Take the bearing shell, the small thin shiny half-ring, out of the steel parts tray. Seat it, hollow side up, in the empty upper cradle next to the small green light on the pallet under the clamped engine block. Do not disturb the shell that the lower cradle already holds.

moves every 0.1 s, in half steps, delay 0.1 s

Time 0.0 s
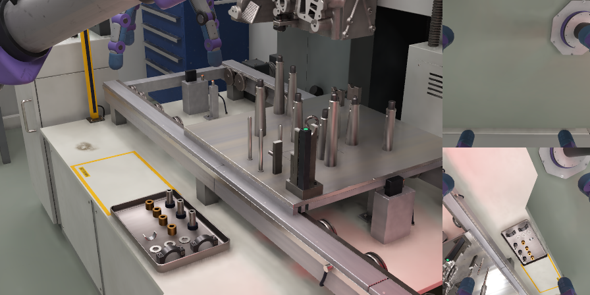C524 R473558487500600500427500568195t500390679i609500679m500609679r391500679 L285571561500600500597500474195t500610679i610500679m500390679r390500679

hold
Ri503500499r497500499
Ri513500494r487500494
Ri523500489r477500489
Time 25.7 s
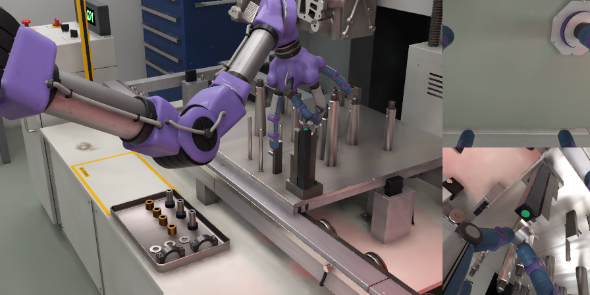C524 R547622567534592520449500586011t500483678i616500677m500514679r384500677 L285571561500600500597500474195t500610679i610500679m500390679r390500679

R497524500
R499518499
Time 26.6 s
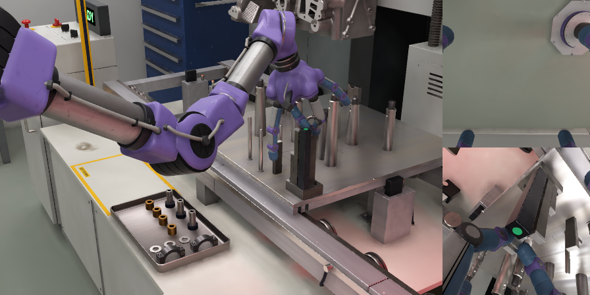C524 R547629567534592520449500586011t500483678i616500677m500514679r384500677 L285571561500600500597500474195t500610679i610500679m500390679r390500679

Rt500498500m500502500
Rt500496500m500504500
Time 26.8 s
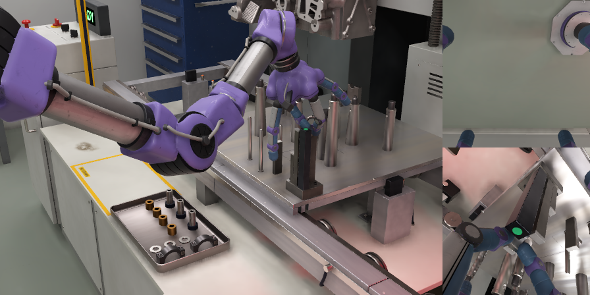C524 R547629567534592520449500586012t500483678i616500677m500515679r384500677 L285571561500600500597500474195t500610679i610500679m500390679r390500679

Rt500489500i508500496m500513499r492500496
Rt500478500i517500490m500525499r483500490
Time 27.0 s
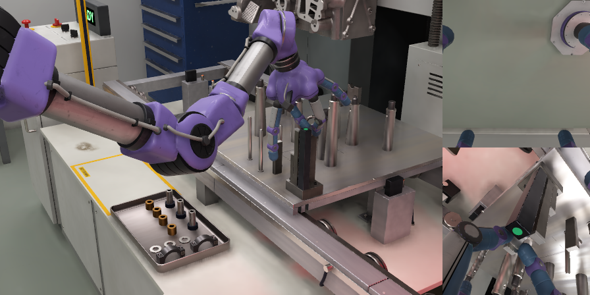C524 R547629567534592520449500586016t500481678i616500677m500516679r384500677 L285571561500600500597500474195t500610679i610500679m500390679r390500679

Ri520500488m500523500r480500488
Rt500488500i516500489r484500489
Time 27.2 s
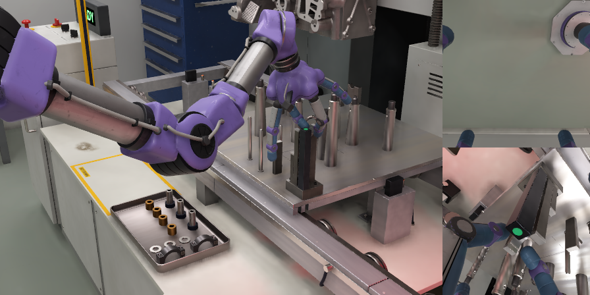C524 R547629567534592520449500586036t500471679i623500673m500526678r376500673 L285571561500600500597500474195t500610679i610500679m500390679r390500679

Ri513500491m500506500r487500491
Ri509500493m500501500r491500493
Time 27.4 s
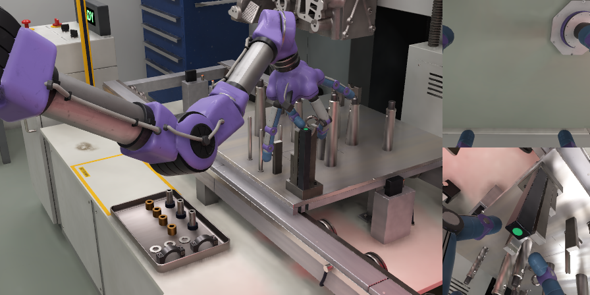C524 R547629567534592520449500586060t500460678i636500666m500540679r364500666 L285571561500600500597500474195t500610679i610500679m500390679r390500679

Ri506500495r494500495
Ri502500498
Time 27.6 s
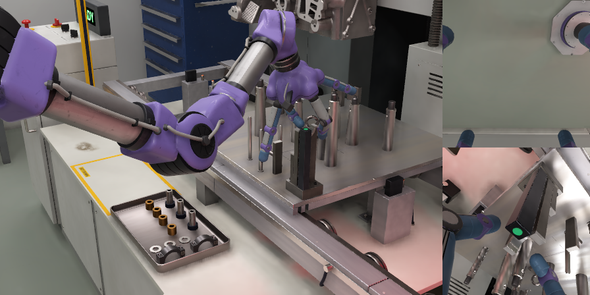C524 R547629567534592520449500586062t500459679i644500660m500541678r356500660 L285571561500600500597500474195t500610679i610500679m500390679r390500679

R500496500i504500496r496500496
R500486500
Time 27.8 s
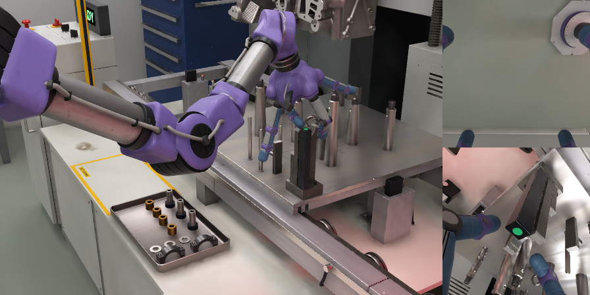C524 R547629567534592520449500586062t500459679i642500661m500541678r357500661 L285571561500600500597500474195t500610679i610500679m500390679r390500679

R499470499
R497456497
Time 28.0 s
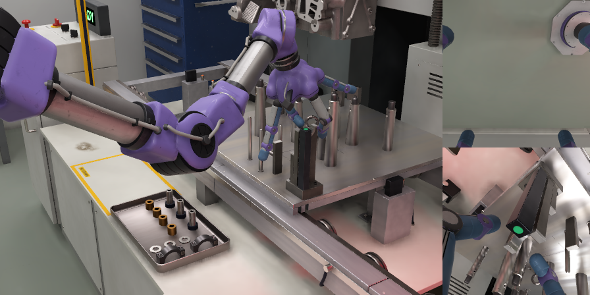C524 R547628567534592520449500586062t500459679i643500661m500541678r357500660 L285571561500600500597500474195t500610679i610500679m500390679r390500679

R493442496
R487430493
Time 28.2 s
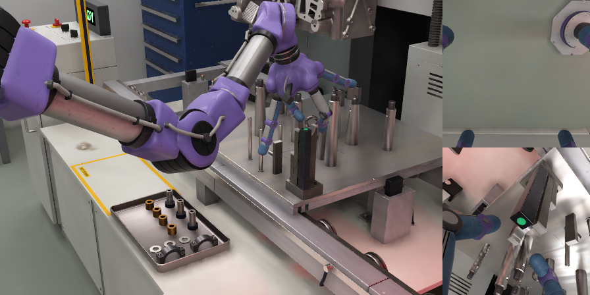C524 R547623566534592520449500586062t500459679i643500660m500541678r357500660 L285571561500600500597500474195t500610679i610500679m500390679r390500679

R481430490
R479436488
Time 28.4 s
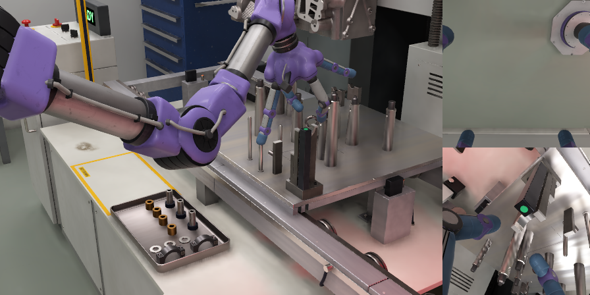C524 R546616566534592520449500586062t500459679i643500660m500541678r357500660 L285571561500600500597500474195t500610679i610500679m500390679r390500679

R477448486
R477458486
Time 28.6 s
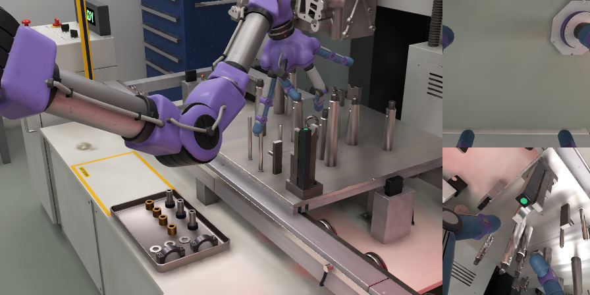C524 R543609564534592520449500586062t500459679i643500660m500541678r357500660 L285571561500600500597500474195t500610679i610500679m500390679r390500679

R484474490
R493490496
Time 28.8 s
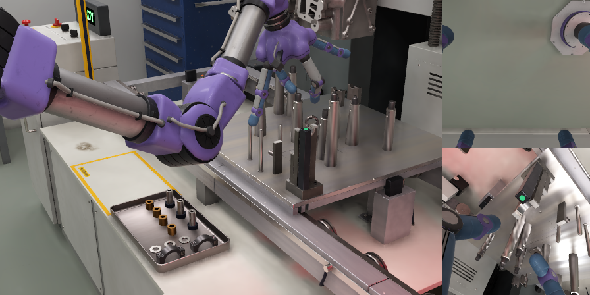C524 R541604563534592520449500586062t500459679i643500660m500541678r357500660 L285571561500600500597500474195t500610679i610500679m500390679r390500679

hold
hold
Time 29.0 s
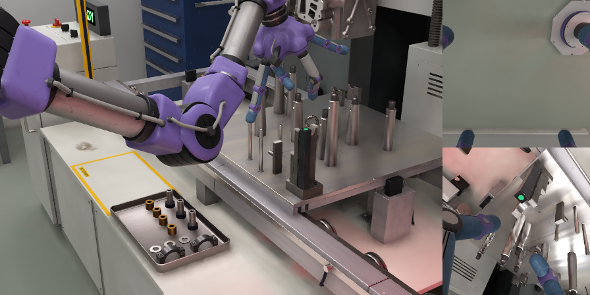C524 R540603562534592520449500586062t500459679i643500660m500541678r357500660 L285571561500600500597500474195t500610679i610500679m500390679r390500679

hold
hold
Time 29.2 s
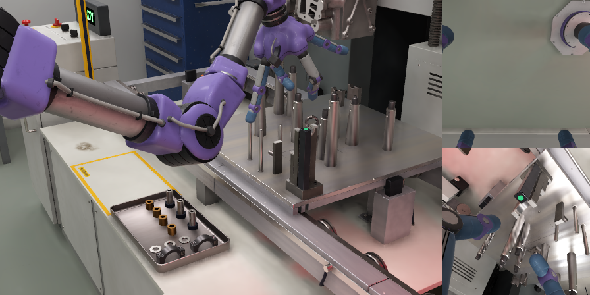C524 R540603562534592520449500586062t500459679i643500660m500541678r357500660 L285571561500600500597500474195t500610679i610500679m500390679r390500679

hold
hold
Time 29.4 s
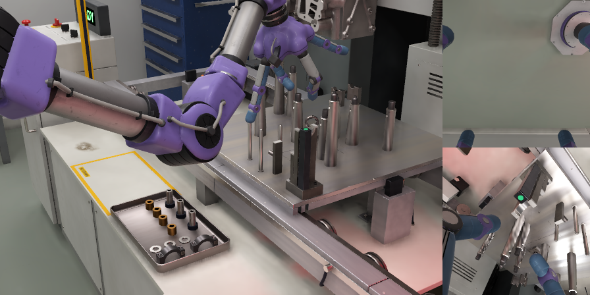C524 R540603562534592520449500586062t500459679i643500660m500541678r357500660 L285571561500600500597500474195t500610679i610500679m500390679r390500679

hold
hold
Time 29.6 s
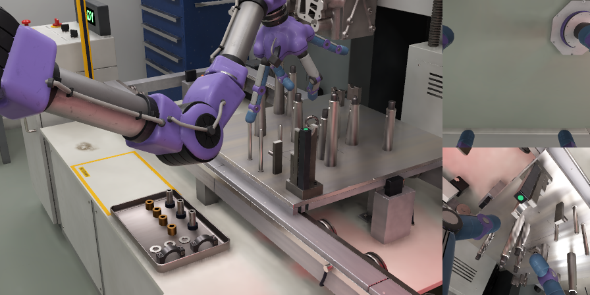C524 R540603562534592520449500586062t500459679i643500660m500541678r357500660 L285571561500600500597500474195t500610679i610500679m500390679r390500679

hold
hold
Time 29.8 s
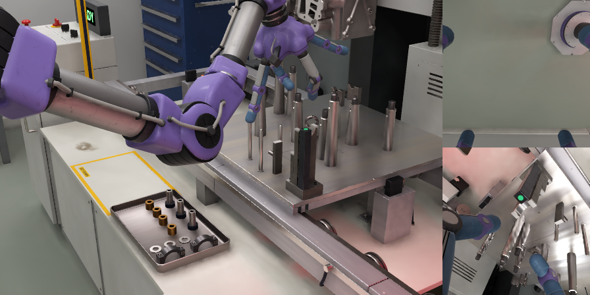C524 R540603562534592520449500586062t500459679i643500660m500541678r357500660 L285571561500600500597500474195t500610679i610500679m500390679r390500679

done
